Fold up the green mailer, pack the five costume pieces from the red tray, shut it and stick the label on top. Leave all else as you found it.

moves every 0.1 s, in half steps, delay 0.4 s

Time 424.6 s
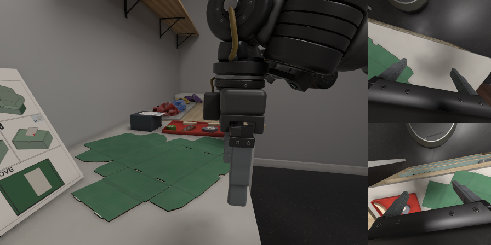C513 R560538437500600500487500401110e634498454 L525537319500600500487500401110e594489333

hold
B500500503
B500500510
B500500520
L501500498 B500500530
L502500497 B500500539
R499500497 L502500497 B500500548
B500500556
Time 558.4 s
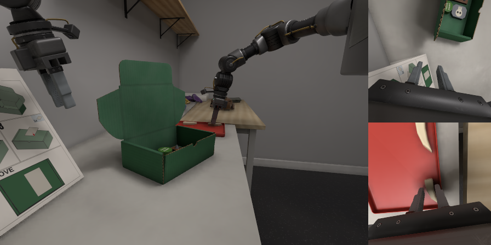C513 R542558505481598501508501600023e606456498 L442517359519596520579497439037e484435313

hold
R501522498497500501495
hold
R503522499498500499495
hold
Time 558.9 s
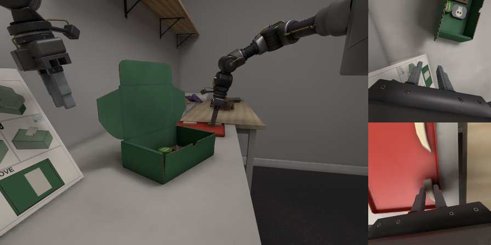C513 R542558505481598501508501600021e606456498 L442517360519596520579497439037e484435313

R503522499498500499495
hold
R501522498497500498496
hold
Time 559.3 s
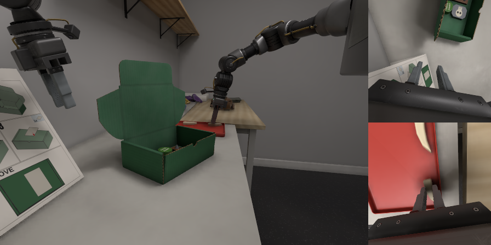C513 R542558505481598500508501600015e607456499 L442517360519596520579497439037e484435313

R502522497498498499496
hold
R503522495498500499497
R503522495497500498500
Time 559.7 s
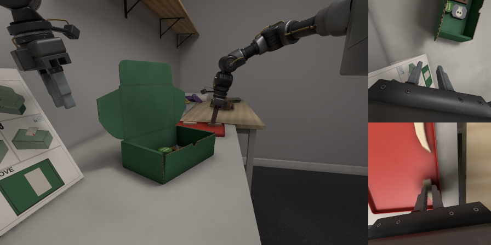C513 R542558505481598500508501600012e606456499 L442517360519596520579497439037e484435313

R502522497497500498497
hold
hold
R502516497
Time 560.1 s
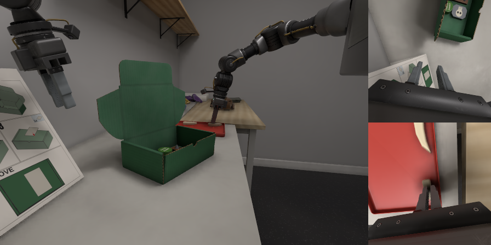C513 R542558505481598501508500600006e607456499 L442517360519596520579497439037e484435313

R504484498
R502448492
R495424469497504501500
R495428440497508501500
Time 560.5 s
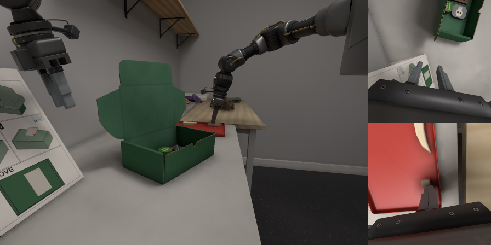C513 R542558505481598501508501600000e606456499 L442517360519596520579497439037e484435313

R495448416497512501500
R494468402497516501500
R492484394496516500500
R488488389495516501500e461490487
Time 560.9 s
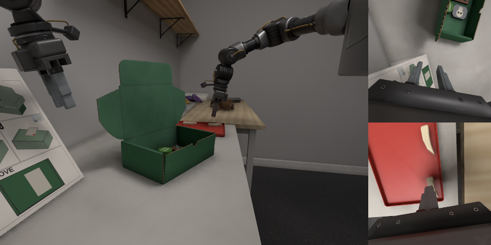C513 R542548501481598499510503600000e609451499 L442517360519596520579496439037e484435313

R488486389496516502500
R490484393497516501500
R488486392496516500500
R481486392495516501500
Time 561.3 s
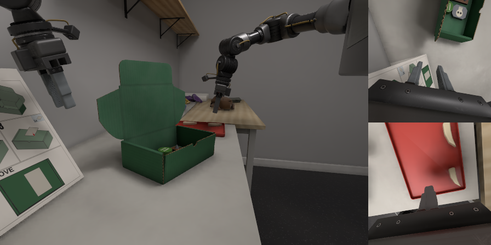C513 R541541480480598499520505598000e608447499 L442517360519596520579496439037e484435313

R471492393497516501500e416494454
R463494391497516501500e405490441
R456494396497514501500
R450494402497514501500
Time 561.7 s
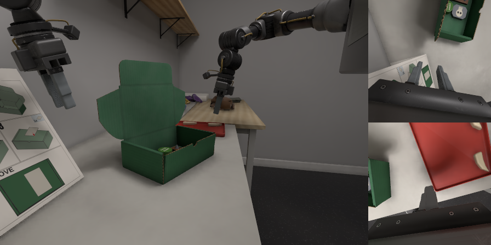C513 R538538457479598499532507595000e597446495 L442517360519596520579497439037e484435313

R447500412497512501500
R441504415496510502500
R432506417497510501500
R426506416497510501500e431506412
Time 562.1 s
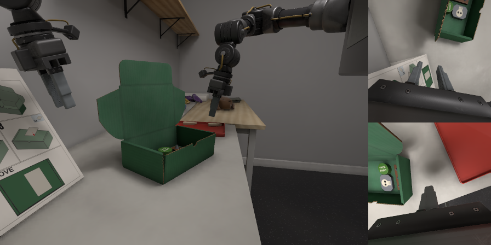C513 R530537435478598500542509590000e578444483 L442517360519596520579497439037e484435313

R425506413497510501500
R425504413499510502500
R429502420499510502500
R429500422496510502500
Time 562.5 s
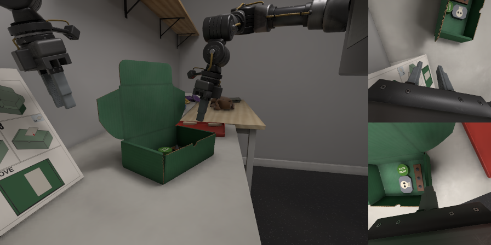C513 R517537417478598500549511586000e563446467 L442517360519596520579497439037e484435313

R430500421496510502500
R436498424498508503500
R460498449499506502500
hold
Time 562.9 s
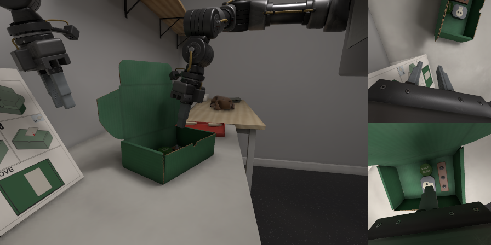C513 R502538399478598500556512582000e550448447 L442517360519596520579497439037e484435313

R499500502
hold
R507500508
R531496530502496501500
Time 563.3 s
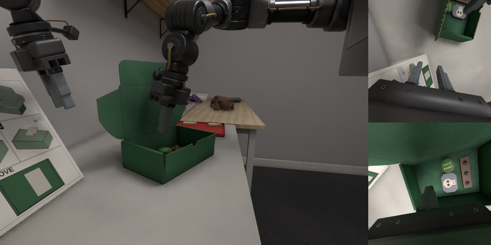C513 R491538386478597500560514579000e544450430 L442517360519596520579497439037e484435313

R558492556503492499500
R574492580503490499500e535480596
R578496589501488498500e543482601
R579498592501488498500e551486601
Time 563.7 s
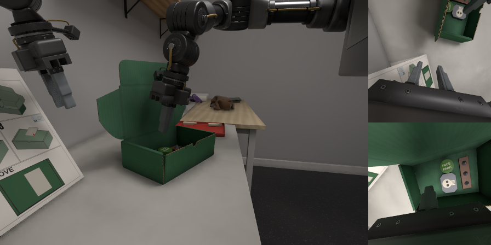C513 R492538388477597500560514579000e545450430 L442517360519596520579497439037e484435313

R573500586501490498500
R572498583501490498500
R575498587503490499500
R574498591504488498500
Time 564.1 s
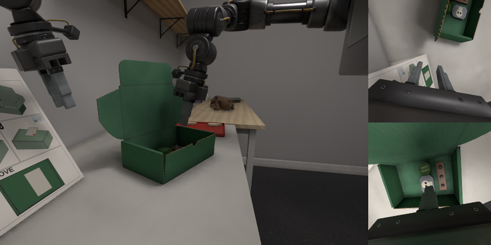C513 R507537404477597500553513584000e551447449 L442517360519596520579497439037e484435313

R568496595502488497500
R561498595502488497500e583488573
R555500596503486499540
R547506599503484499540
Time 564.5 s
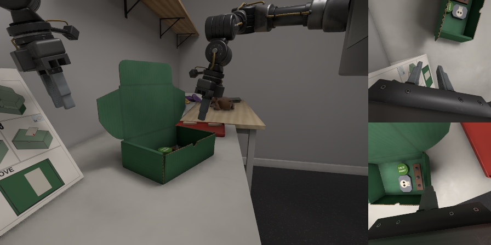C513 R522536422477597500547511588000e564446469 L442517360519596520579497439037e484435313

R539510605504484498540
R527512610504484498540
R518512612504484498531
R511514613504482498500e561500526
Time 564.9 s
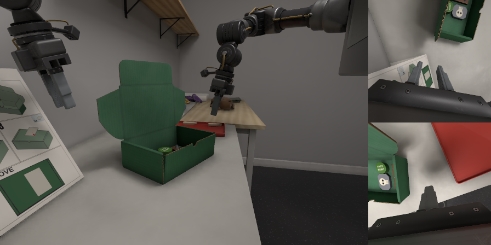C513 R535536443478598499538509592000e582444485 L442517360519596520579497439037e484435313

R509516613504482500500
R509516613504482500500
R511520613505482499500
R510526607505482499500
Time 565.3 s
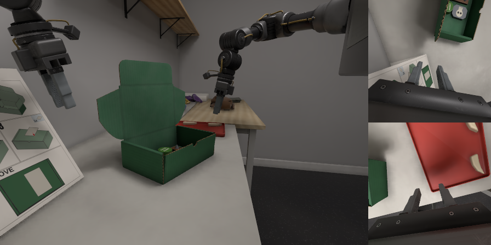C513 R540539466480598499527507596048e600446496 L442517360519596520579497439037e484435313

R510532596503484499500
R505548567503488499500
R500558539
R501542514502498501500
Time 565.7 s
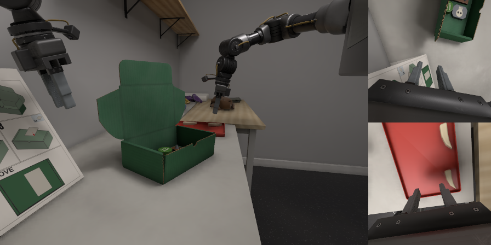C513 R542543490481598499514504599048e609447499 L442517360519596520579497439037e484435313

hold
R500500500502500501500
hold
hold
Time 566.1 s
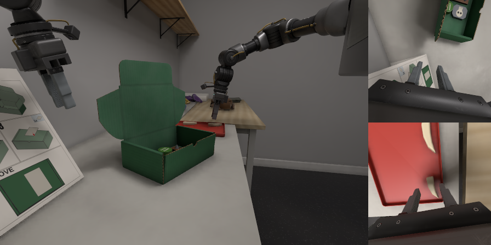C513 R543553503482598499507503600048e609453499 L442517360519596520579497439037e484435313

hold
R500500500500500500495
hold
R501498498500500500495
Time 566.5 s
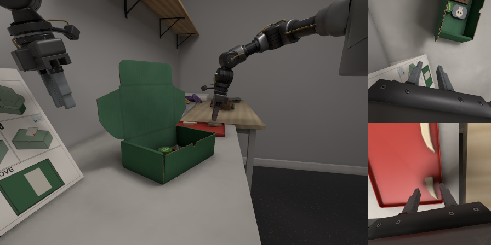C513 R543554503481598499506502600048e609454499 L442517360519596520579497439037e484435313

R501498498500500500495
R500500500500500500495
hold
hold
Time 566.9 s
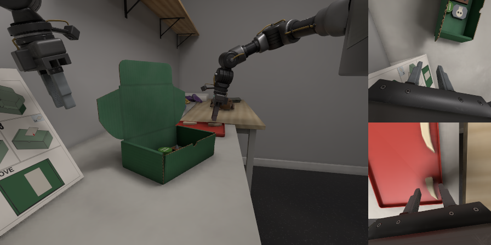C513 R543554503481598499506502600043e609454499 L442517360519596520579497439037e484435313

hold
R499506497
R499522497
R499534497500500500503
R500538496e489516496
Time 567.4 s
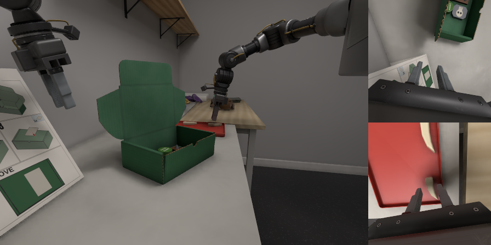C513 R543554503481598499506502600038e609454499 L442517360519596520579497439037e484435313

R500528496500498500500
R501514498500498500495
hold
hold
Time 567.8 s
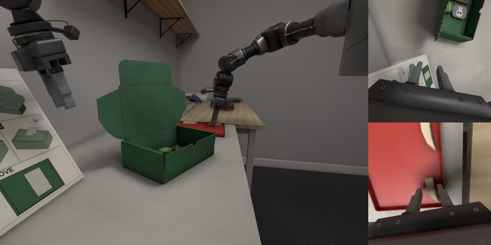C513 R542559502481598499506502600040e608457499 L442517360519596520579497439037e484435313

R500498500500500500495
hold
R498500499500500500495
hold
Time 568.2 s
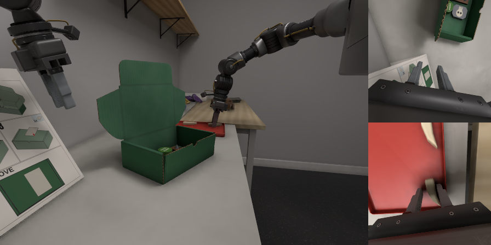C513 R542562502482598499505502600036e606458498 L442517360519596520579497439037e484435313

R501500498500500500495
hold
R502498501500500500495
hold
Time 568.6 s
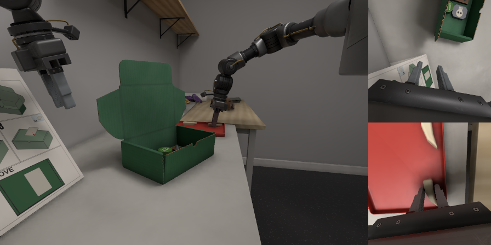C513 R542562502482598499505502600026e606458498 L442517360519596520579497439037e484435313

R498480499500500500495
R498446496
R497424485500502500504
R496422463500506500500
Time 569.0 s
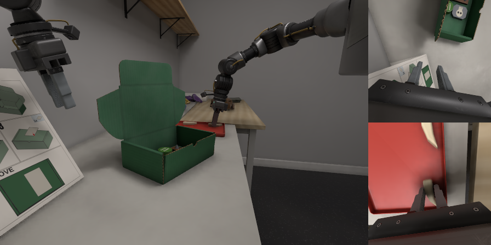C513 R542562502482598499505502600023e606458498 L442517360519596520579497439037e484435313

R495438437497512501500
R493456415496516500500
R495472400496516500500e481482493
R492480394497516501500
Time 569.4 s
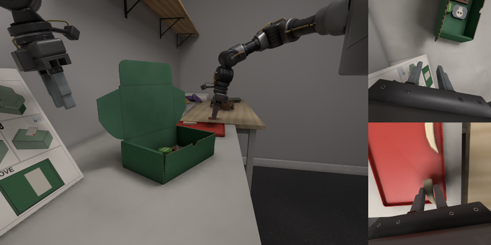C513 R542550500481598499506502600023e609453499 L442517360519596520579497439037e484435313

R490482393496518502500
R494486395495518501500
R491484396495518501500
R485486397496516500500e433490468
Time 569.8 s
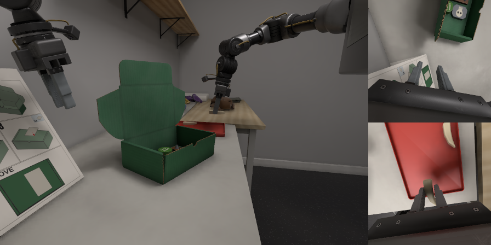C513 R541541482480598499517504598023e608448499 L442517360519596520579496439037e484435313

R476488394497516501500e418490458
R469490394497516501500e413492450
R461492399496516500500e411496442
R455496405496514500500e414496437
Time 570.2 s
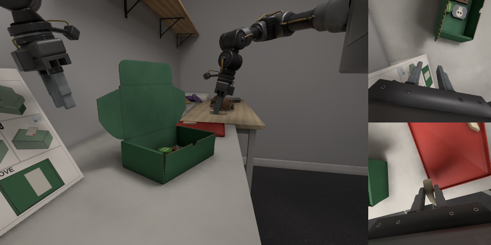C513 R539538459479598499530507595023e599447496 L442517360519596520579497439037e484434313

R444496410497512501500
R434498414498512503500
R431502416497510501500
R431504416497510501500
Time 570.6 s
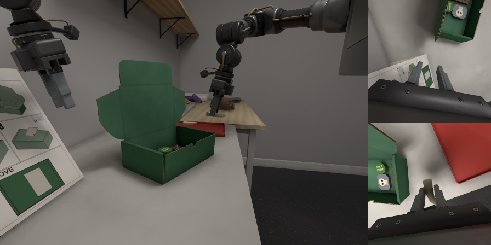C513 R532536438479598499541509591023e581445485 L442517360519596520579497439037e484435313

R431504416499510502500
R429504415498510503500
R428504417498510503500e448508410
R430504418497510501500e453508406
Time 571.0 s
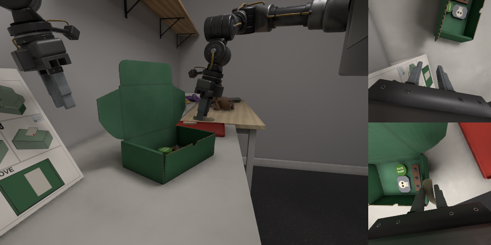C513 R519537419479598499548511587023e565446470 L442517360519596520579497439037e484435313

R429504420499510502500e457510399
R429504422498510503500e465512404
R444502440498508503500
R473500471
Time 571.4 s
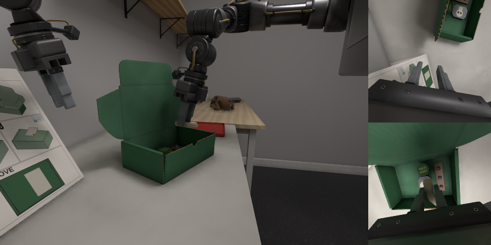C513 R504538401478597500554513583023e552448451 L442517360519596520579497439037e484435313

hold
hold
hold
hold
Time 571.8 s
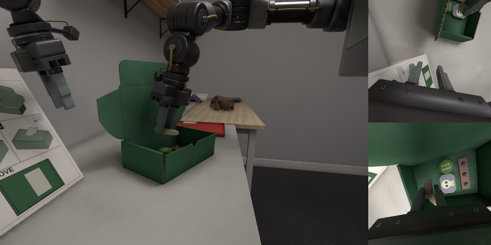C513 R491539387477597500560514579023e545450431 L442518360519596520579497439037e484435313

R500534500
R502570501
R502590504
R500586504
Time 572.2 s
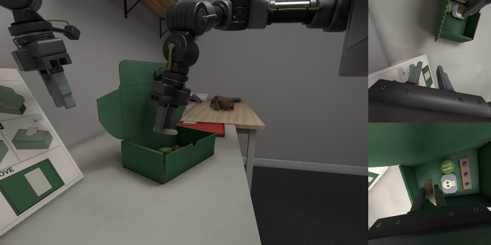C513 R491538387476597500559515579023e545450430 L442517360519596520579497439037e484435313

R499566502
R498544499500500500514
R498520499500500500507
R500506500
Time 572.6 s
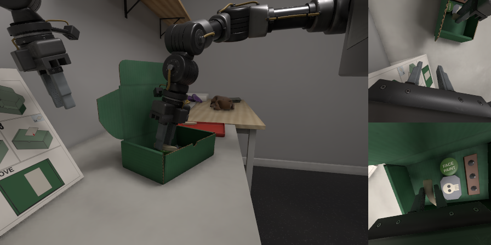C513 R491553387477597500559514579023e544459429 L442517360519596520579497439037e484435313

hold
hold
hold
hold
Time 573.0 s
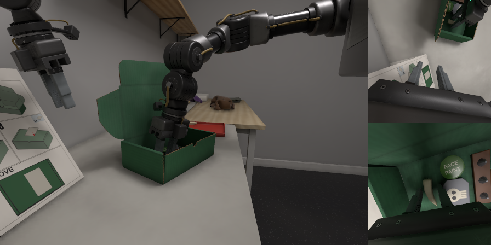C513 R491561387477597500560514579033e545466427 L442517360519596520579497439037e484435313

R500456496
R503416495
R509396501
R520406514502498501500e506426534
R539432541502496501500
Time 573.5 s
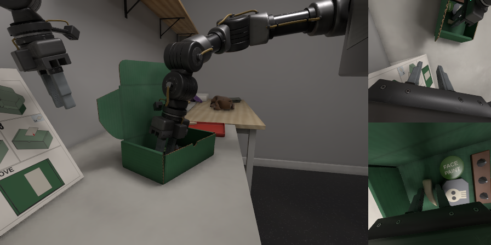C513 R491561388477597500560514579030e545466427 L442517360519596520579497439037e484435313

R559462566503492502500
R573486581503492502500
R576496585503490502500
R574500584503490502500
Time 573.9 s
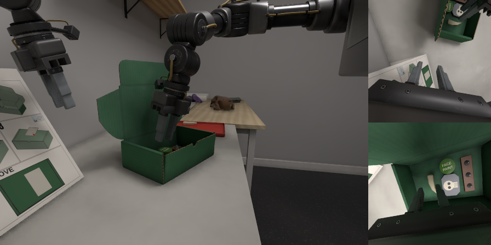C513 R492542388476597500559515579030e545453432 L442517360519596520579497439037e484435313

R570500582503490502500
R572498583503492502500e559490585
R573496586503492502500e568488586
R570494591503490502500e575490582
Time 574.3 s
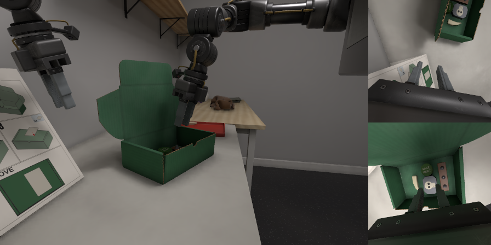C513 R506537403474596501554514583030e552448451 L442517360519596520579496439037e484435313

R565494595503488502518e583492580
R549500595505488503500
R533508600505488503500
R515512603505488503500
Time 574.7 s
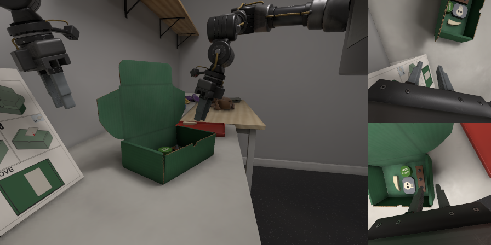C513 R521536421471596502548513587030e565446470 L442517360519596520579497439037e484435313

R498510607505486503500
R482510607506486506500
R470512605506486506500
R464514602506488506500e535506516
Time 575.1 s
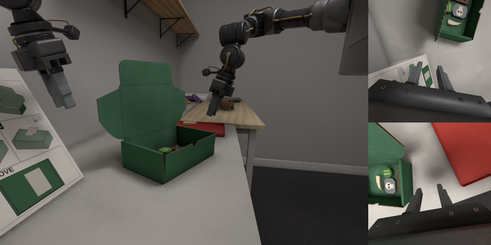C513 R531536441469595502540511591045e583446487 L442517360519596520579497439037e484435313

R463514604506488506500e522508510
R462514605506486506500e517510507
R463514604506486506500
R458514605506486506500
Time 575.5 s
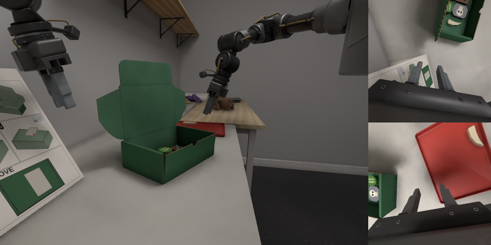C513 R528539464466594502530509595048e598449495 L442517360519596520579497439037e484435313

R458516601506486506500
R462522594504488505500
R469530586505490503500
R478548561505492503500
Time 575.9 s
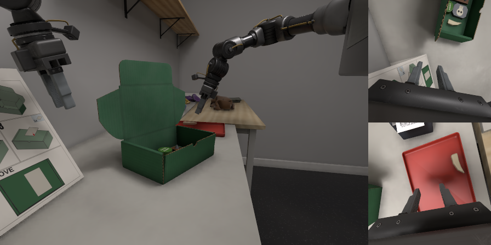C513 R520542486462593502520506598048e601451497 L442517360519596520579497439037e484435313

R485558533
R493544512
hold
hold
